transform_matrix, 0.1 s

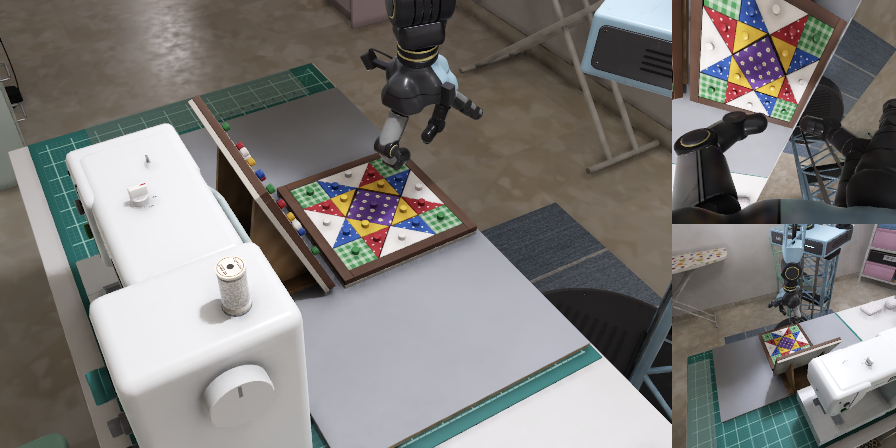R 405 197 165, -1 -8 -100, -17 -98 8, 40, tips 0 -33 158, 30 124 157, 0 30 160, -30 125 157. Camera 7 1019 863, 41 -60 -69, -84 -55 -2
matrix: 0.985 -0.173 -0.010 0.405 -0.173 -0.982 -0.079 0.197 0.004 0.080 -0.997 0.165; gripper: 0.040; thumb: 0.000 -0.033 0.158; index: 0.030 0.124 0.157; middle: 0.000 0.030 0.160; ring: -0.030 0.125 0.157

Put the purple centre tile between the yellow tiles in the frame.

matrix: 0.985 -0.173 -0.014 0.400 -0.173 -0.982 -0.081 0.195 0.000 0.082 -0.997 0.165; middle: 0.000 0.031 0.160
